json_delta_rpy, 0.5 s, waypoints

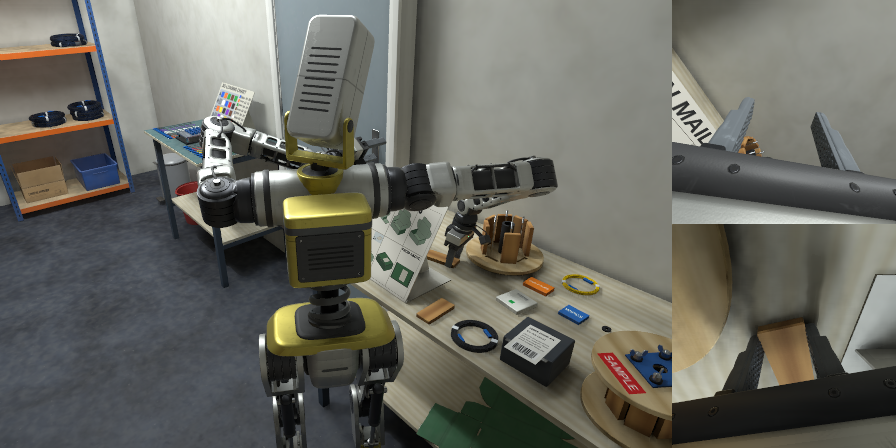R 310 -440 816, 13 12 -98, -68 73 0, 45. L 406 -205 1170, 50 -87 0, -49 -29 82, 62. Base. Camera -932 86 1620, 88 -11 -46, -13 -99 -2

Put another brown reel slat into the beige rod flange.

{"right": {"position": {"x": 3.7, "y": -0.2, "z": 36.2}, "rotation": {"roll": -0.1, "pitch": 0.0, "yaw": 0.0}, "grip": 0.32}, "left": {"position": {"x": 0.0, "y": 0.2, "z": -0.2}}}
